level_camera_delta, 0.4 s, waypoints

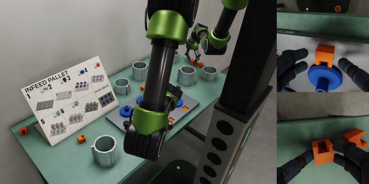R 394 832 1418, 16 97 -16, 70 -23 -68, 25, tips 0 -21 145, 12 21 146, -12 22 146. L 79 808 734, 0 96 29, -75 19 -64, 48, tips 0 33 145, 12 -32 146, -12 -32 146. Base. Camera 864, 0 62 78, 100 0 0

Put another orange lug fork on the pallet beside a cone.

R486414473501474503485t500515495i500487496m500487496 L466430498494503501502t500502500i500499500m500499500 B500500500
